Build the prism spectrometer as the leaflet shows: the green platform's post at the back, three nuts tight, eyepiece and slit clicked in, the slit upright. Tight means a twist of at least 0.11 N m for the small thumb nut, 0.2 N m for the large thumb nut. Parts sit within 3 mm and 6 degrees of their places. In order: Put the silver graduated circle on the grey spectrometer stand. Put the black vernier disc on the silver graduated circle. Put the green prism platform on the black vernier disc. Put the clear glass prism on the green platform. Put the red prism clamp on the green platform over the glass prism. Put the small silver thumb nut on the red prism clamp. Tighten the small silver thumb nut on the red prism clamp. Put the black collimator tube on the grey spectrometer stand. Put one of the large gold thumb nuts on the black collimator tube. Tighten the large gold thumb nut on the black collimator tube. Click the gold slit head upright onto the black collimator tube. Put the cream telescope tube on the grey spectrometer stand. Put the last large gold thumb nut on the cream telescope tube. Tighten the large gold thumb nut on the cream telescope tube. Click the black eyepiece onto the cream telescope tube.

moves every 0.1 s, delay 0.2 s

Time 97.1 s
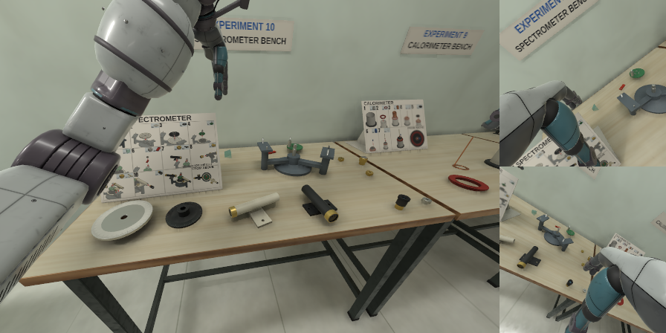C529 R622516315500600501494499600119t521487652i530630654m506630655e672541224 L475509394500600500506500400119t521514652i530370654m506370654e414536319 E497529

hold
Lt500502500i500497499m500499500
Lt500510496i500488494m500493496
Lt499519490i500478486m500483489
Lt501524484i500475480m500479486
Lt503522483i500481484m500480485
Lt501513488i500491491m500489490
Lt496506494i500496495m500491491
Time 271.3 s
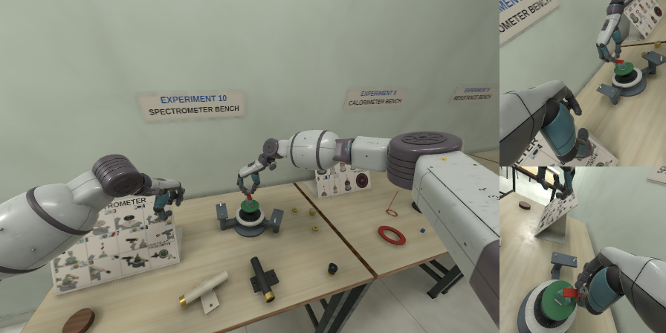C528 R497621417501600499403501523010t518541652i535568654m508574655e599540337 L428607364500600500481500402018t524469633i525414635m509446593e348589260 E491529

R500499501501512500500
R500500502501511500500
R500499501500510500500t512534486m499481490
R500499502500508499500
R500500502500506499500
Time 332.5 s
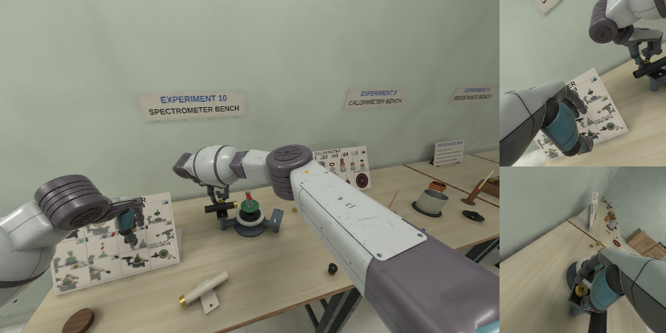C529 R460632411501600499597500525004t503543653i541578655m509555587e526552343 L406607341500600500540500408052t521478653i533406654m509405654e343596239 E491529

Rt508505500i496493499
Ri496495499
Rt508503499i495495498
Rt509503499i493495498
Rt511503498i493495497
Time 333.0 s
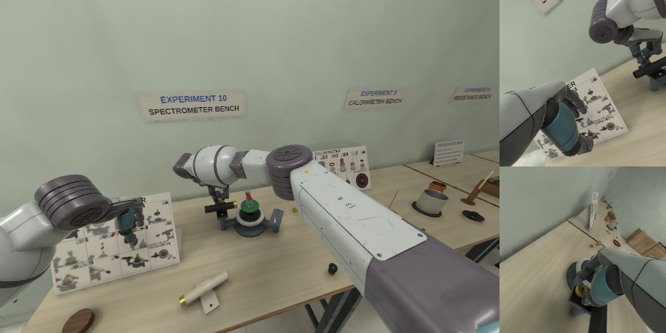C529 R460632411501600499597500525000t507546654i538576656m509555587e526552343 L406607341500600500540500408052t521478653i533406654m509405654e343596239 E491529

Rt511504498i492495497
Rt512505498i493494498
Rt511506498i494493498
Rt509508498i495492498
Rt504499500i497500500
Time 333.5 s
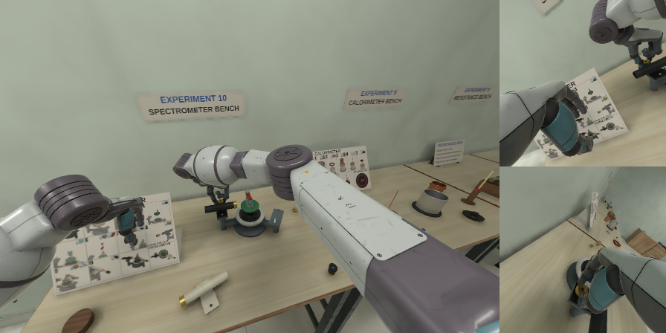C529 R461633411501600499597500525008t517540653i527582656m509555587e526552343 L406607341500600500540500408052t521478653i533406654m509405654e343596239 E491529

Rt502496500i499503500
Rt500495500i500504500
Rt496497499i504502499
Rt489501500i511499500
Rt484506500i516494500
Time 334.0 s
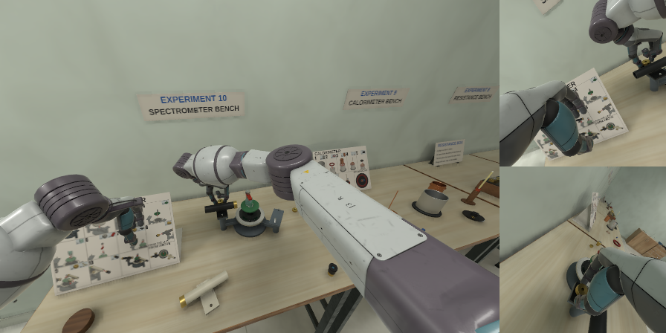C529 R460632411501600499597500525014t522536653i523586656m509555587e526552343 L406607341500600500540500408052t521478653i533406654m509405654e343596239 E491529

Rt484509500i514491500
Rt492509499i507491499
Rt501510500i499491499
Rt507510499i495491498
Rt509506500i495493499
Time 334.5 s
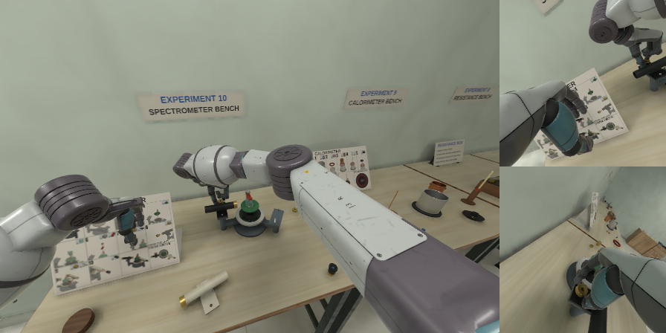C529 R460633411501600499597500525001t503544653i541577655m509555587e526552343 L406607341500600500540500408052t521478653i533406654m509405654e343596239 E491529

Ri496495499
Rt508503499i495495498
Rt509503499i495495498
Rt510503499i493496498
Rt511504499i493495498
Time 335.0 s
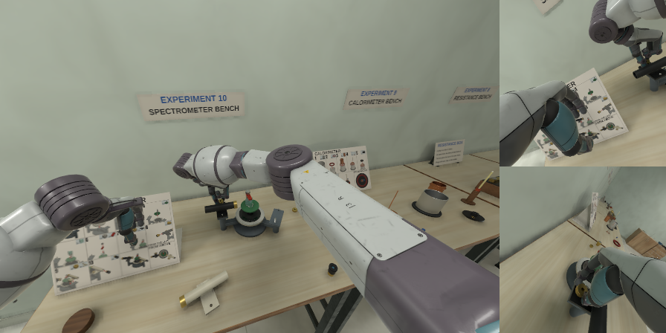C529 R460632411501600499597500525000t508545653i537577656m509555587e526552343 L406607341500600500540500408052t521478653i533406654m509405654e343596239 E491529

Rt511505498i492495498
Rt511506498i493493498
Rt510507498i494492498
Rt505499499i496500499
Rt503498499i498502499
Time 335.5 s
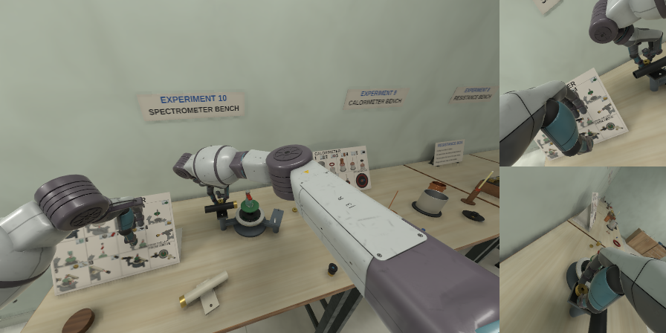C529 R461633411501600499597500525008t518540654i526582656m509555587e526552343 L406607341500600500540500408052t521478653i533406654m509405654e343596239 E491529

Rt502496499i500504499
Rt498497500i502502500
R500501500t491499500i508500500
Rt485504500i514496500
Rt484508500i516492500
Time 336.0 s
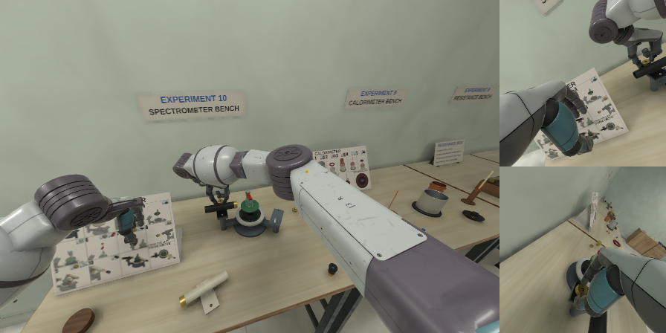C529 R460632411501600499597500525014t521536653i524586655m509555587e526552343 L406607341500600500540500408052t521478653i533406654m509405654e343596239 E491529

Rt489509500i510491500
Rt498509500i503491500
Rt505510500i497491499
Rt508509499i495491498
Rt507505500i495494498
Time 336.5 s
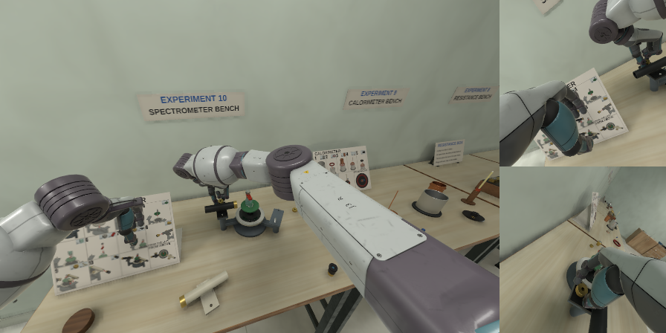C529 R460633411501600499597500525000t504546653i541575655m509555587e526552343 L406607341500600500540500408052t521478653i533406654m509405654e343596239 E491529

Rt507504499i495495498
Rt509503499i495496498
Rt510503499i494496498
Rt511503499i493495498
Rt511504498i492495498
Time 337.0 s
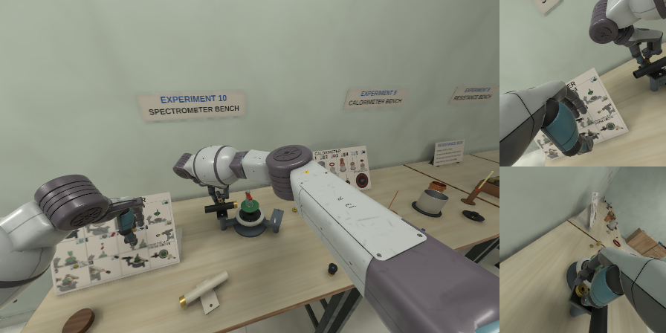C529 R460633411501600499597500525001t509545653i536577656m509555587e526552343 L406607341500600500540500408052t521478653i533406654m509405654e343596239 E491529

Rt511505498i492494498
Rt511507498i494493498
Ri496492498
Rt504499500i498501500
Rt502496499i499503499
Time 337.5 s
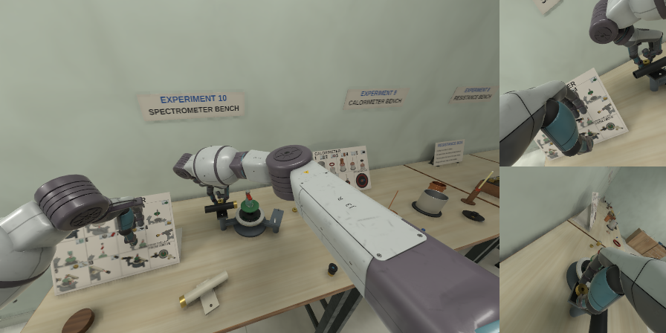C529 R461633411501600499597500525009t520539654i525582656m509555587e526552343 L406607341500600500540500408052t521478653i533406654m509405654e343596239 E491529

Rt500496499i500503499
Rt494498500i505501500
Rt487502500i512498500
Rt483507500i516493500
Rt486509500i514492500
